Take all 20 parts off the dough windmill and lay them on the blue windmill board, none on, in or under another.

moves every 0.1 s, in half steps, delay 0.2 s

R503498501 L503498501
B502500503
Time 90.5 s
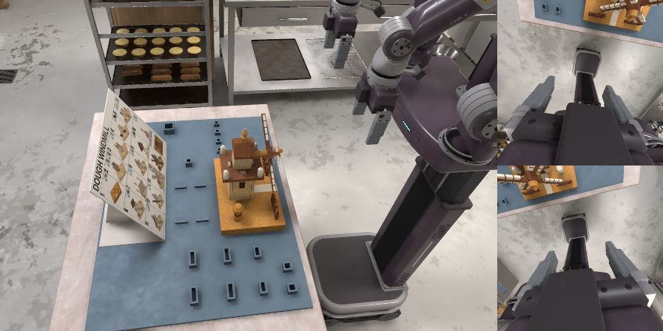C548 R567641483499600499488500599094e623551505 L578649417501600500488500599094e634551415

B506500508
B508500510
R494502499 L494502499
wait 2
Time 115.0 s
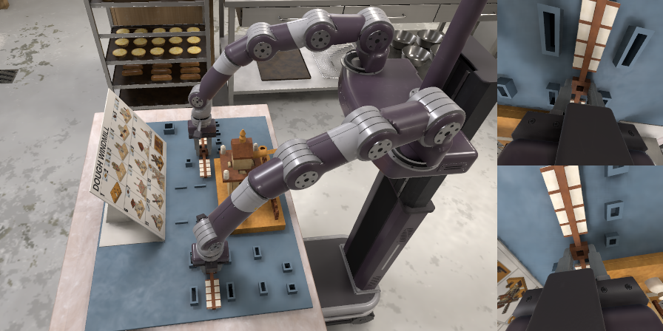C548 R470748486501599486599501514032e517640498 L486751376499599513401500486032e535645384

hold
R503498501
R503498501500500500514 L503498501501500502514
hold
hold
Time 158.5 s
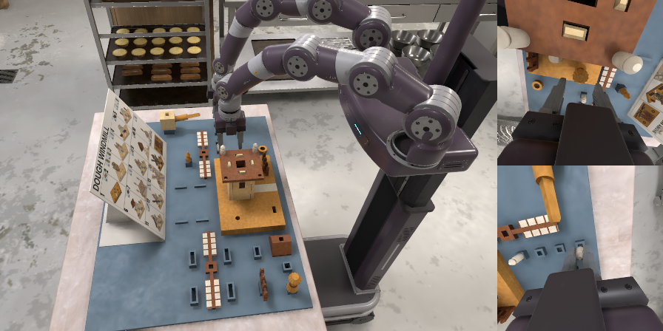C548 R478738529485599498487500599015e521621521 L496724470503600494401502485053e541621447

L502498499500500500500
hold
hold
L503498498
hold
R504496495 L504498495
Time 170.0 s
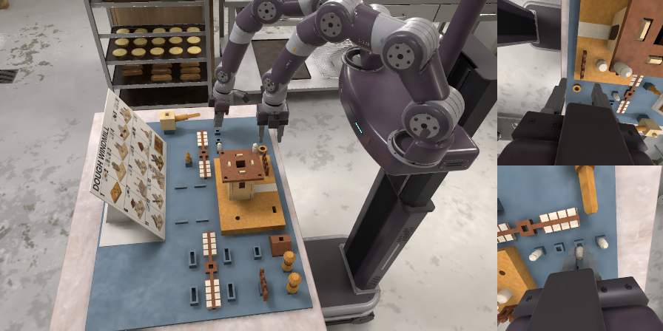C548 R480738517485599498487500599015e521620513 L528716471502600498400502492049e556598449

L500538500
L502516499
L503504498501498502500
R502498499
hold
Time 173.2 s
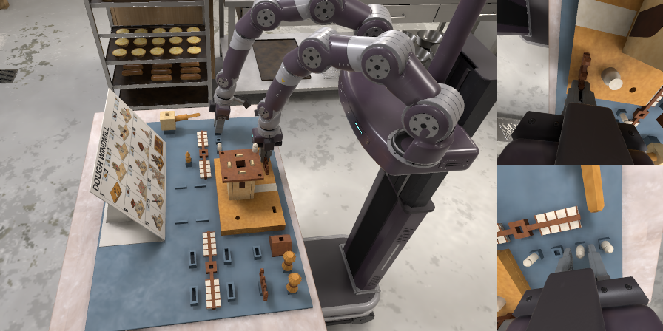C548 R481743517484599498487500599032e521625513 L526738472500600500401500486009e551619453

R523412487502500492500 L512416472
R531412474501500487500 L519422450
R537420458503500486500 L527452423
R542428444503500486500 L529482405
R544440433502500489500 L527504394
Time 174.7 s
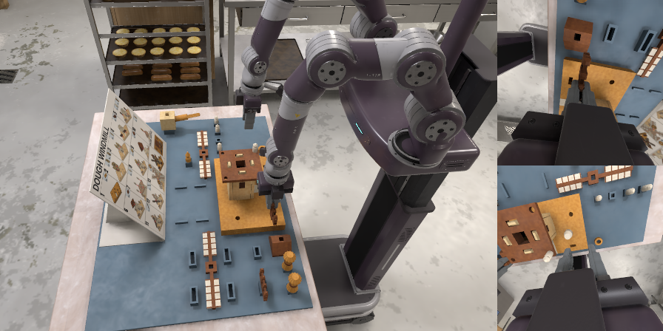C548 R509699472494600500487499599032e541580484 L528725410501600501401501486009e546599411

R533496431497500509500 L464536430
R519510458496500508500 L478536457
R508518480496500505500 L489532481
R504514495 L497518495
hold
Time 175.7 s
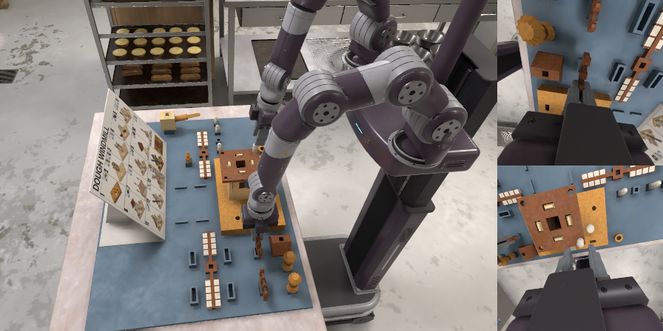C548 R516698455485599498487500599032e550579473 L519735392501600500401501486009e541611396

hold
hold
hold
hold
R501512502 L501510502499498498500
R498524504502498499500 L502522503498498497500
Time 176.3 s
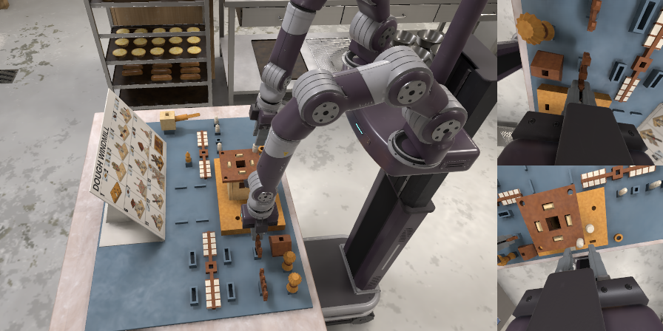C548 R516699456485599498487500599032e550579473 L519735393501600500401501486009e541611396

R495536503 L502526503
R496544501 L501524502
R497534499 L501520502
R501520502 L501516502
R501508502 L503512501
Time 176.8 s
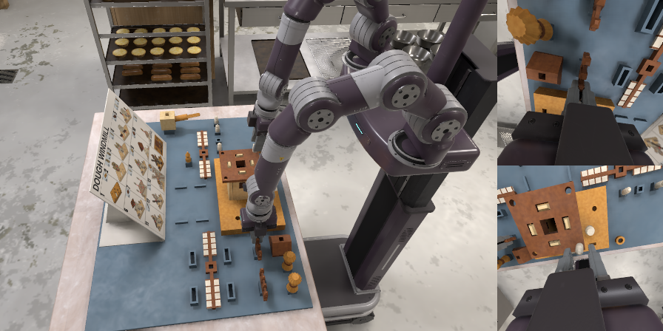C548 R515706456486599498486499599032e547585471 L519740393503600499401503485009e540616397

L503506501
hold
L501500502
hold
hold
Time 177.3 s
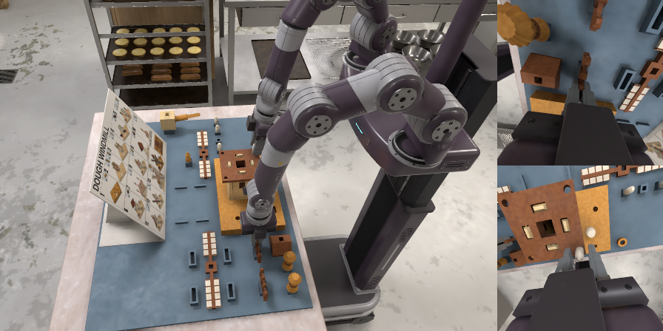C548 R515709456485599498486500599032e546588470 L519743393502600499401502485009e539619397

R501498502500500500477 L501500502500500500515
hold
hold
hold
R503490501 L504486502
R504474499 L504468502
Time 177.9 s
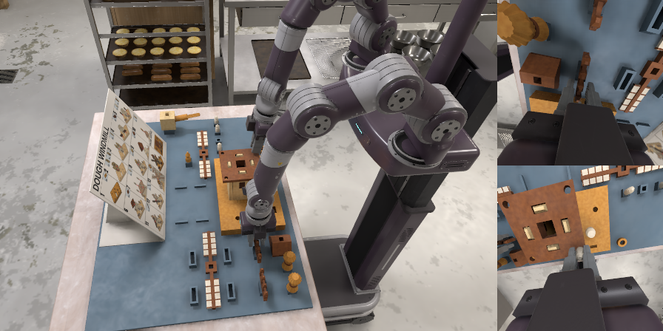C548 R514709456485599498486499599015e546588471 L519744393502600499401502485024e539620397

R501460504500508500500 L501448502
R495452513500520500500 L501432502
R488466528500530500500 L502434503
R477492540500534500500 L502452503
R471516546500536500500 L501472502
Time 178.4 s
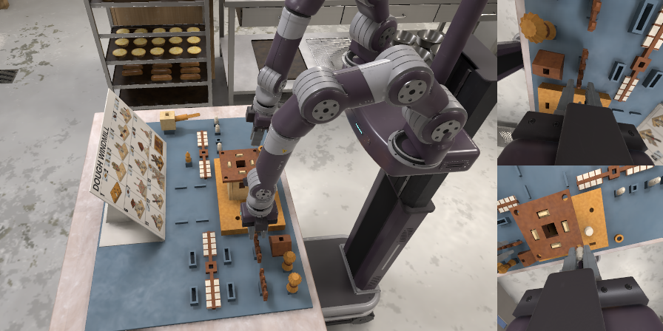C548 R513700457485599499496500600015e548582473 L519732393502600499401502485024e541610397

R468528546500538500500
R470532545500538500500
R473534543501538502500
R473534543501538502500
R473534543501538502500
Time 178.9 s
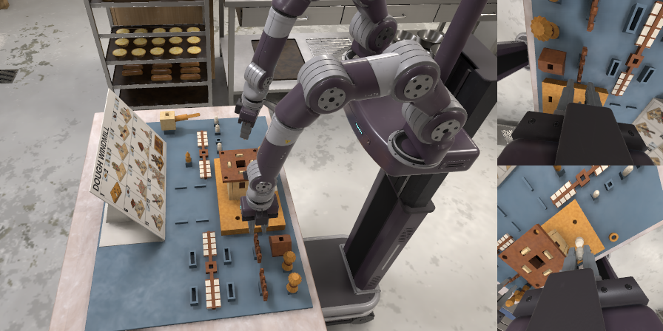C548 R505706469487599504530500595015e542586478 L518727393502600499401502485024e543604398

R475536541501538502500
R475536541501538502500
R473536543500538500500
R473536543500538500500
R473536543499538503500
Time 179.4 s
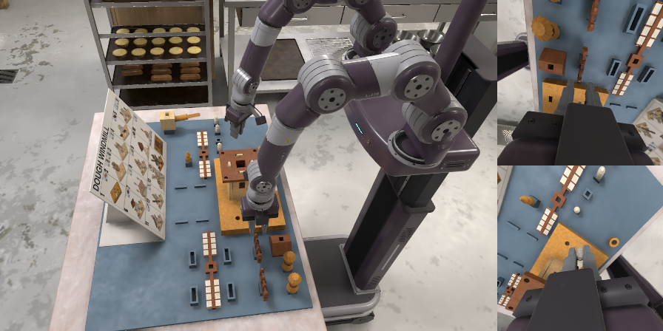C548 R498716480489599509562500579015e535596483 L519727393502600499401502485024e543604398

R474536540499538503500
R477536540501538502500
R475536541501538502500
R474536540501538502500
R474536540501538502500
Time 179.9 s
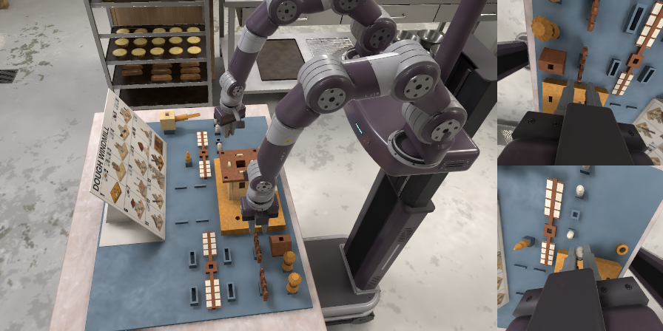C548 R491727491493599511586500552015e529608490 L519727393502600499401502485024e543604398

R476534539501536502500
R476534539501534502500
R480526531501528502500
R488518521501520502500
R495510511501512502500
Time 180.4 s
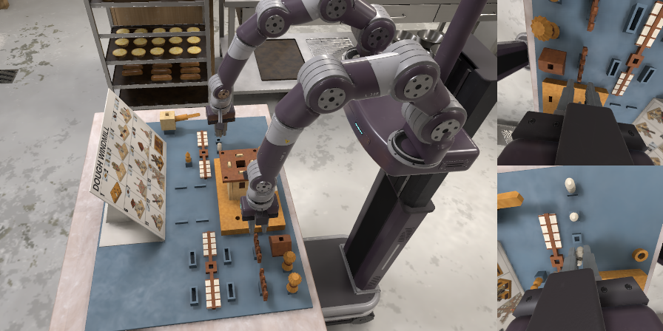C548 R484736502498599513598499520015e524620496 L519727393502600499401502485024e543604398

hold
R501498502
hold
hold
R500508500
R500518500501500502500
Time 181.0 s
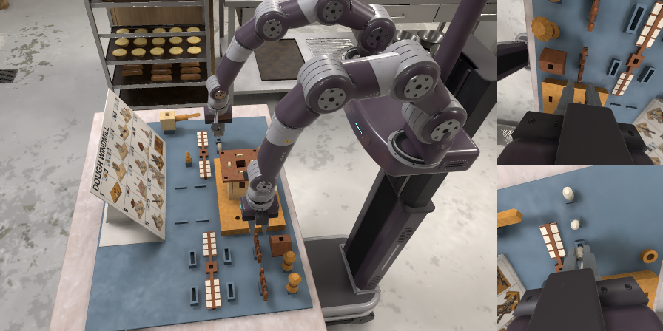C548 R482738504498599514599500513015e523624498 L519727393502600499401502485024e543604398

R500522500
R502518499
R503516501
R503514501
R501512502
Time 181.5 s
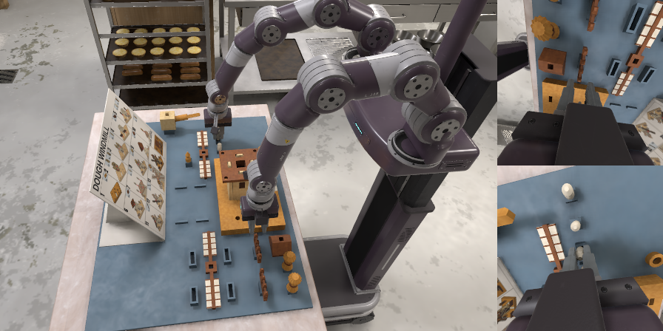C548 R482743504498599514599500513015e523629498 L519727393502600499401502485024e543604398

R501506502
hold
hold
R501500502501500502540
R501500502501500502540
R503500501500500500539
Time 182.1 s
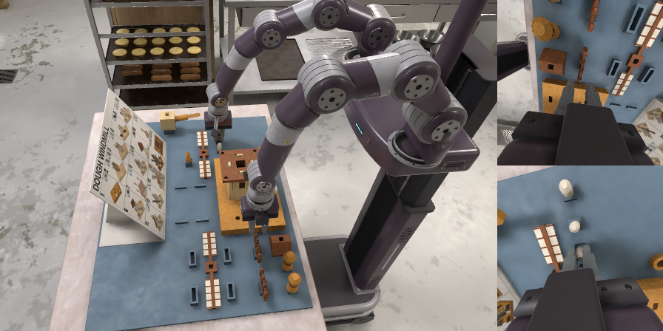C548 R482745504498599514599500513015e522631498 L519727393502600499401502485024e543604398

R503498501
hold
hold
R503486498
R504466495
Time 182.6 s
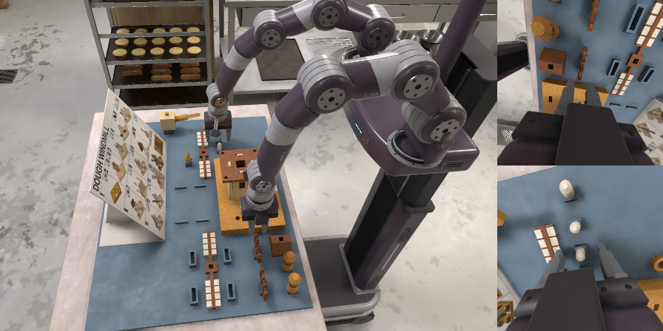C548 R482746504497599514599501513065e522631498 L518727393502600499401502485024e543604398

R503442491497500499500
R505420482490500500500
R513408469482500498500
R523408453475500495500
R532418437472500495500
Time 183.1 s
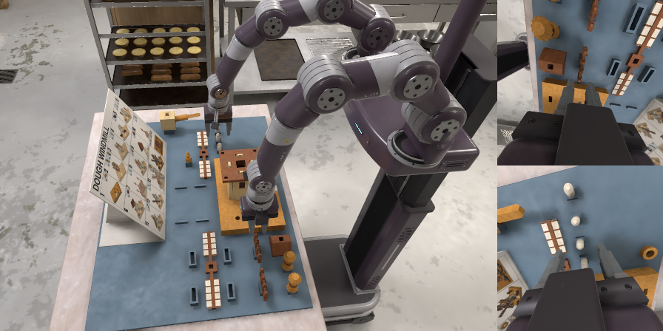C548 R482734502497599511599502513065e524620498 L518727393503600499401502485024e543604398

R540428421469500494500
R545444411468500493500
R551454404467500494500
R554460402468498495500
R554464402468498495500
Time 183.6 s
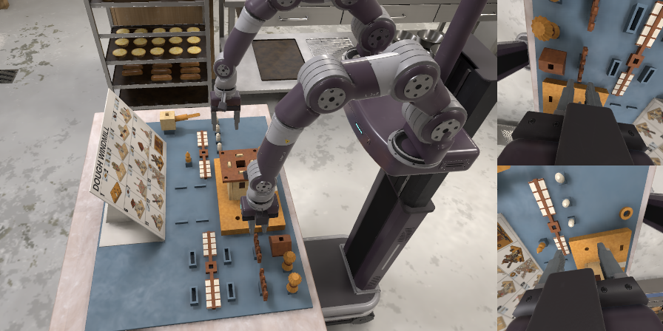C548 R491714484500599487599501513065e530600496 L519727393503600499401502485024e543604398

R556466401467500494500
R554466402467500494500
R554466405468500495500
R550468410471500496500
R541472428476500497500
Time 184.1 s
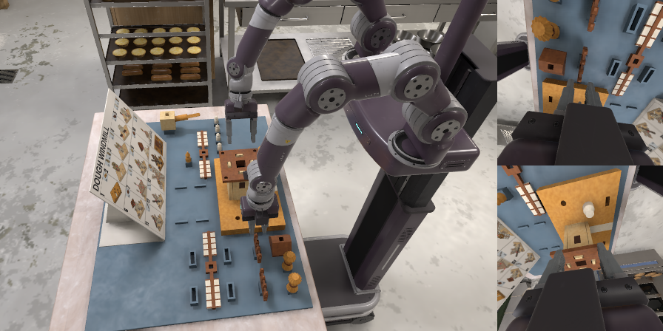C548 R503706461504592462599501513065e538594489 L519727393503600499401502485024e543604398

R528480449482500498500
R517488471489500498500
R509494489
hold
hold
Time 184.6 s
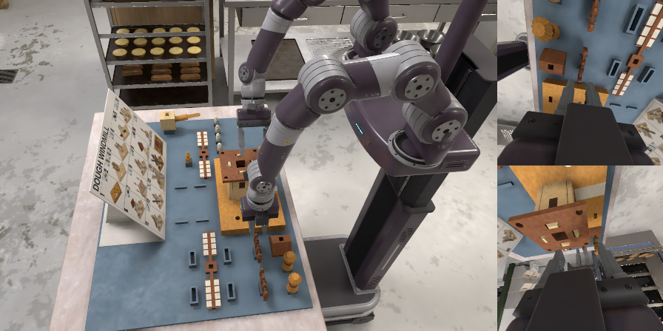C548 R513699441506583444599502513065e543592485 L519727393502600499401502485024e543604398

hold
hold
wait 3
R500508500497496499500
R499520498
R497536499497498499500
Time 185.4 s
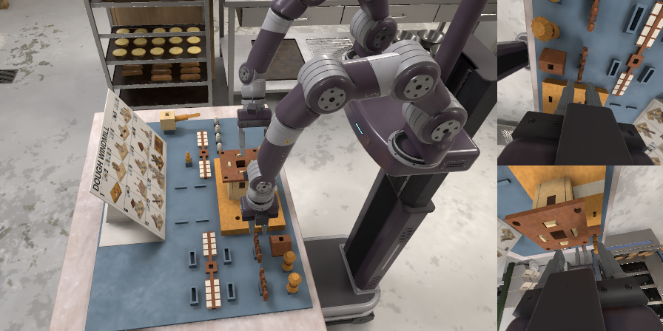C548 R514699441507582443599501513065e544592485 L519727393502600499401502485024e543604398

R501544502
R504538502
R503524501
hold
hold
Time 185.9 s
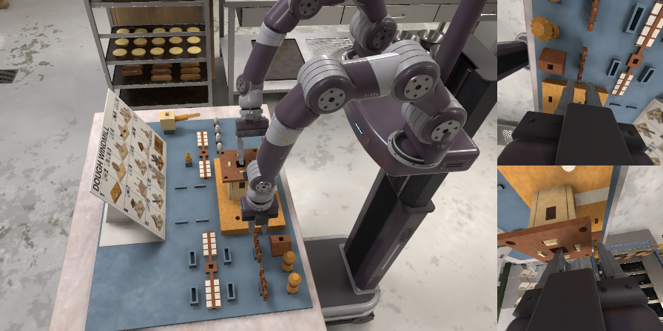C548 R513709440508581442599501515065e540601484 L518727393502600499401502485024e543604398

hold
hold
R501500502500500500473 L501498502500500500540
L501498502500500500540
L503498501500500500540
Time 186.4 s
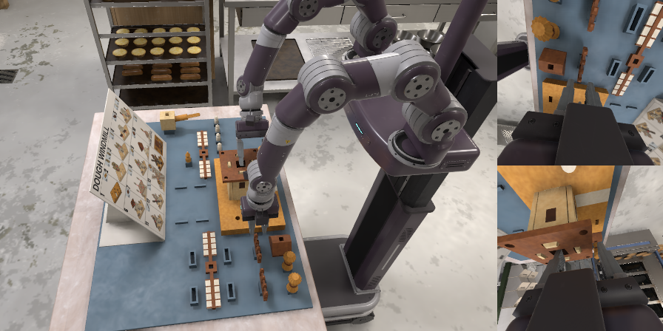C548 R513710440508581442599501515065e539602484 L519727393502600499401502485028e543604398

L503498501500500500529
hold
hold
R503496501 L501496502500502500500
R503482501 L502490503498508501500
R504468502 L502480506498514501500
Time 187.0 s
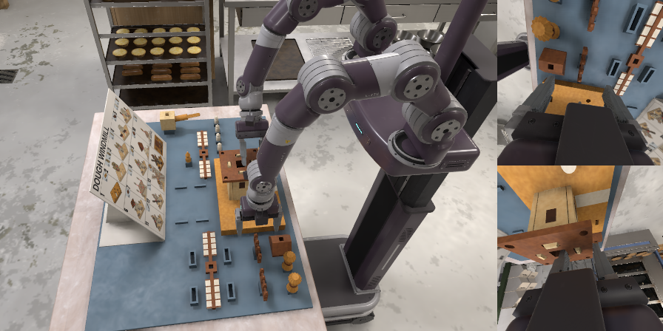C548 R513710440508581442599501515047e539602484 L519727393503600499401502485093e543604398

R503452505 L502468513498524501500
R504442509 L502462520497532502500
R505444535 L502462528498536504500
R508454565 L501464533497536502500
R509480584 L501466536497536502500
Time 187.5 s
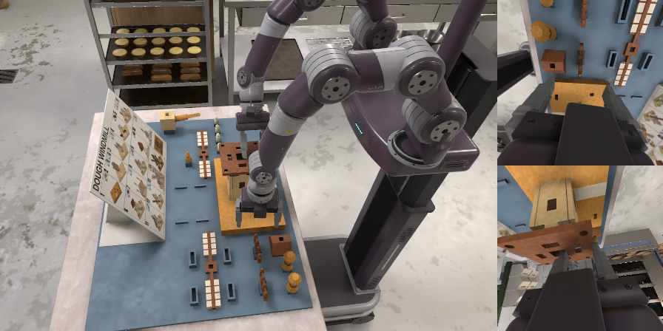C548 R513701441508581442599501515047e542594486 L518721395501600497400501502093e545599400

R510506592 L500468539497536502500
R511524594 L500472539497536502500
R510532592500500500500 L498474540498536501500
R510538588 L499476542499534503500
R511542587 L502480542498536504500
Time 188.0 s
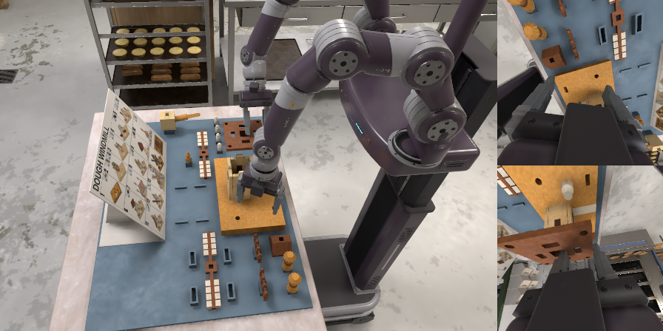C548 R515698463508581442599501515047e543590499 L518712405497600495407499536093e549591408

R512546584 L502482542497536502500
R512548584 L502484545497536502500
R511552583 L500488546498534501500
R508556579 L500492546498534501500
R508558579500500500500 L500494546498536504500
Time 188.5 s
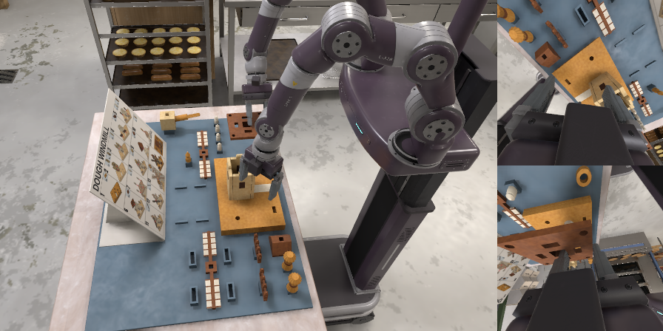C548 R517709486508581441599501515047e539599515 L517707417492600494424498565093e552587416

R509560576 L500496546498536504500
R510562575 L500500546499536503500
R510562571 L502502545498536501500
R506558566 L502504545497536502500
R507552556 L499506544498536504500
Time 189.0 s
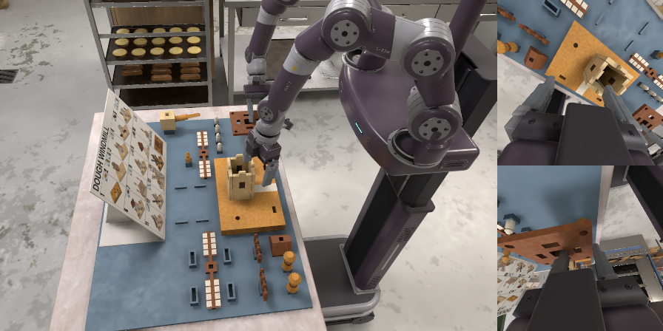C548 R519724506508580441599501515047e538615531 L517706428488599494447499585093e554586424

R507538542 L499508542499532503500
R505524525 L501508536499530503500
R502510511 L503506525499522503500
L503504515501514502500
R503498498 L502500506500506500500
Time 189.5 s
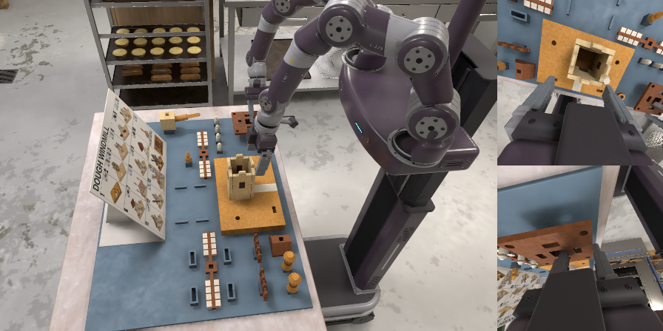C548 R520737522508581441599501515047e539628540 L516708441485599497480500598093e554589431

L503500501500502500500
hold
hold
hold
hold
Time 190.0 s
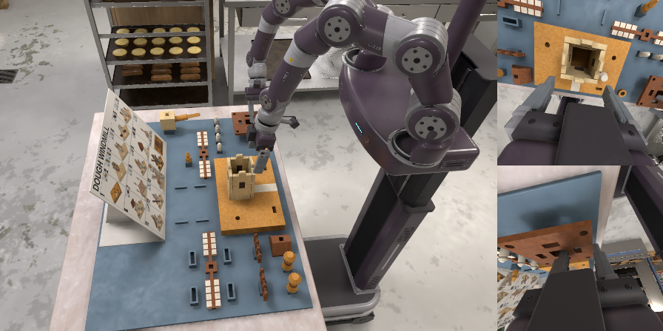C548 R520738522508581442599501515047e539628541 L516709444484599498486500599093e554589432

R502496496 L504498495
hold
L504498495
hold
hold
hold
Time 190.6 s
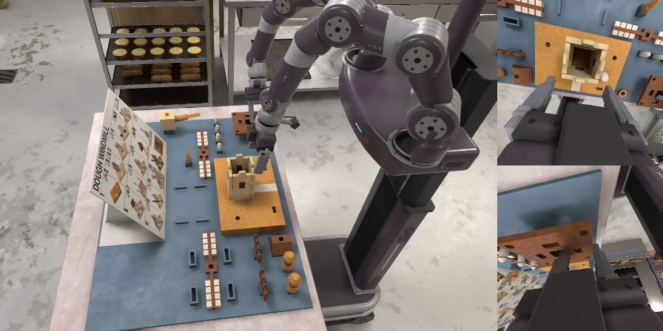C548 R520738522508581442599501515047e539628540 L516709443484599498486500599093e554589432

R500506500501502502500 L501510497
R499516503 L499524496
R501522502 L495540496499500503500
R502522499 L493548497
R502516499 L496542498
R502508499 L498524497
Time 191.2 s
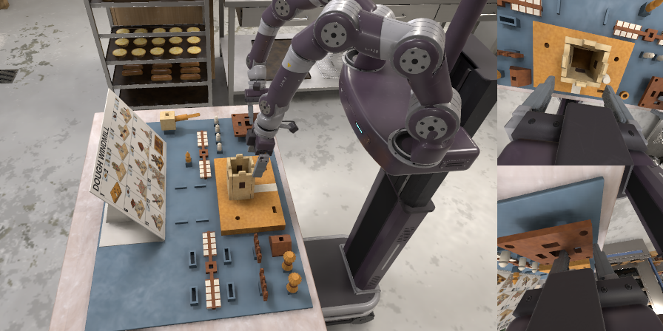C548 R520741522507581442599501514047e539631541 L515714443484599497486500599093e552594432

L501510497
hold
L502498499500500500500
hold
hold
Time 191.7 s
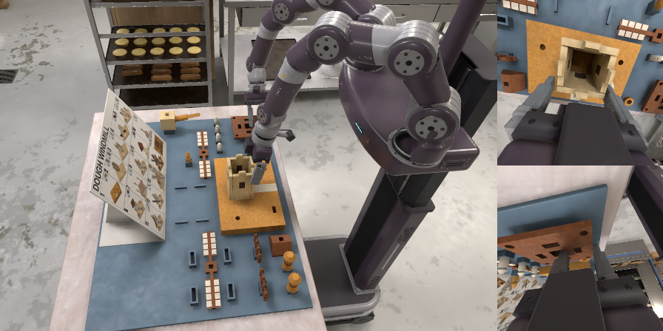C548 R520744522507581442599501514047e539634541 L514721443483599497486500599093e551600433

R503500498500500500514 L502498499500500500477
hold
hold
hold
R502494499 L503496498
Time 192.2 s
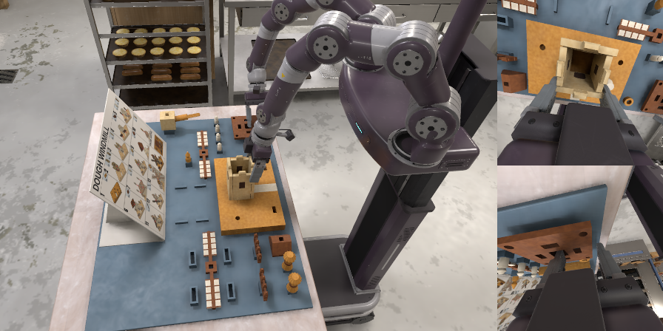C548 R520744522507581442599501514061e539634541 L514721443484599497486501599079e550600433

R502478499 L504482499
R502458499 L503464501
R503438498 L508454494
R503428498 L516450484
R503440498 L536452461501500494500
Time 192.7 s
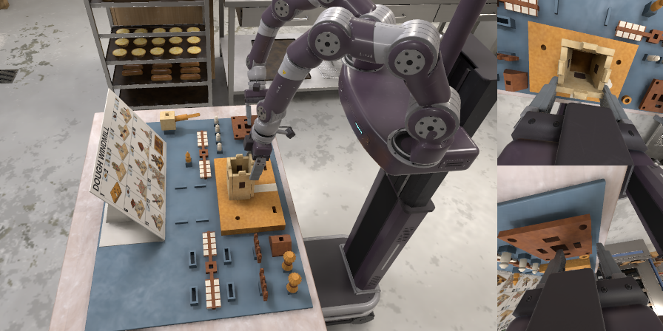C548 R520740522507581442599501514061e539630541 L514717443483599497486501599079e551597433

R503462498 L549454437502500492500
R502480496 L546458415500500490500
L531466404501500487500
L503480398500498486500
L476494395499498488500
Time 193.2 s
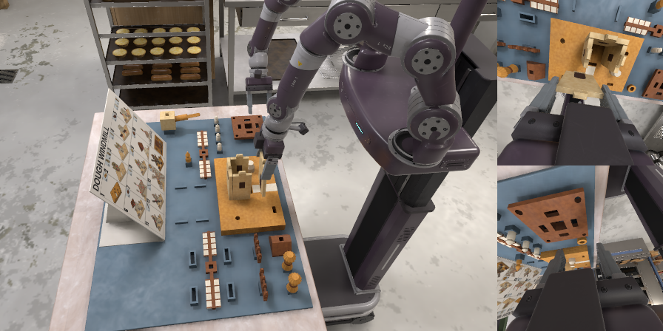C548 R520727522507581442599502514061e540618540 L523705431488599499487500599079e555583424

L457504396498500494500
L448510400498500497500
L442514404498500497500
L438516407
L437518408
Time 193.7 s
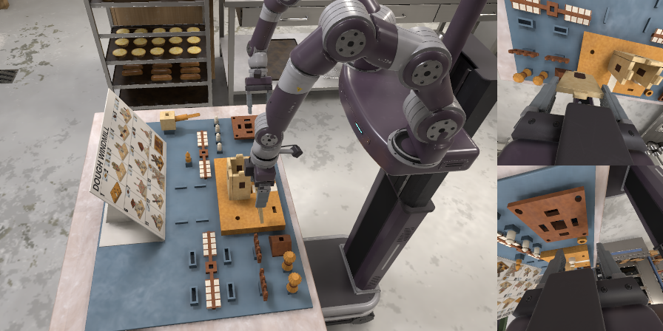C548 R520727522507581442599501514061e540618540 L516703405497600499486500599079e549583406

L434518407498500504500
L432518408497500507500
L433516410498500508500
R503498501 L432516408498500511500
L433516410498500511500
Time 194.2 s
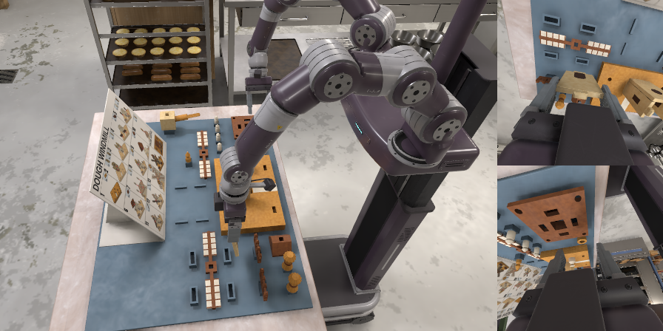C548 R520727522507581442599501514061e540618540 L498709381497600499486501599079e542595392

L437516415496500512500
L441516422497500514500
L458510442498498511500
L474506462498498508500
L489502481
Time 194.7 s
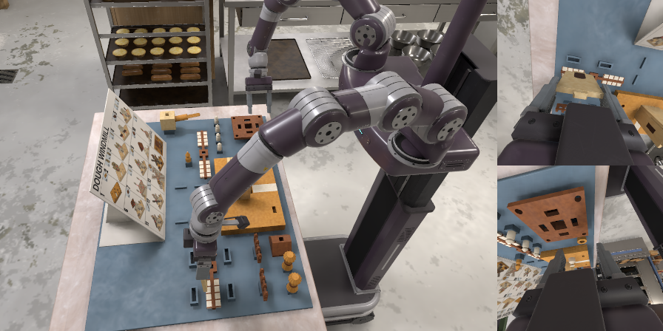C548 R520727522507581442599501514061e540618540 L482713360489599498487500599079e538612380

hold
hold
hold
hold
hold
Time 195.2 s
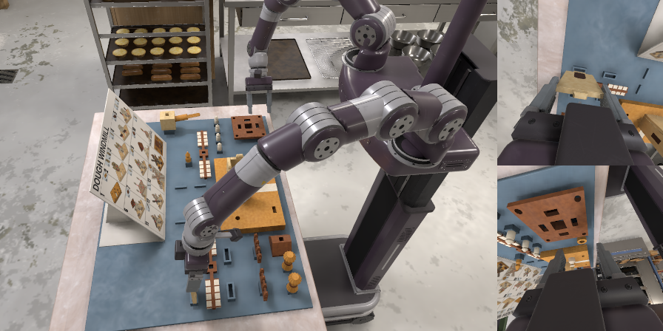C548 R520727522507581442599501514061e540618540 L477714353484599497486500599079e538616377

L501498502
hold
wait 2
L502510499499502503500
L502524499
L502530499
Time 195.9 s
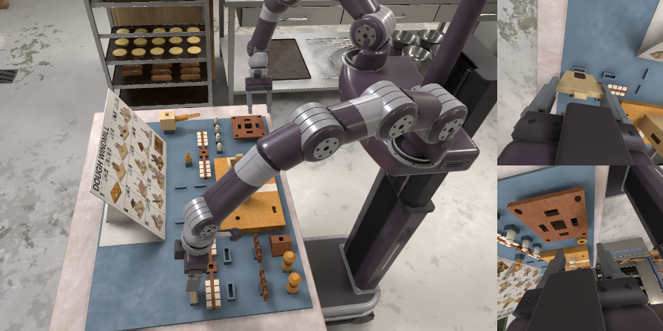C548 R520727522507581442599501514061e540618540 L476715354484599497486500599079e538617377

L500524500
L503522501
L503516501
L503510501
L503506501
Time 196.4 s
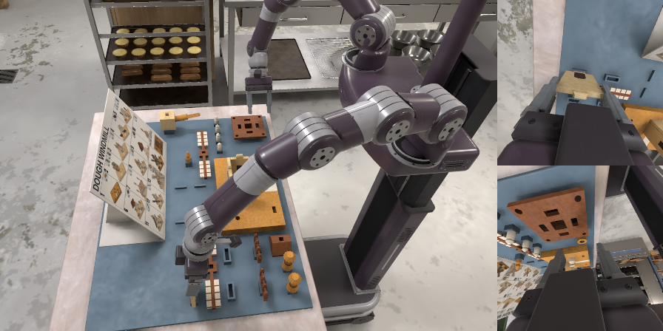C548 R520727522507581442599501514061e540618540 L476722354483599497487500599079e537623377

hold
L502498499501500502500
L502498499
hold
L503500501498500501514
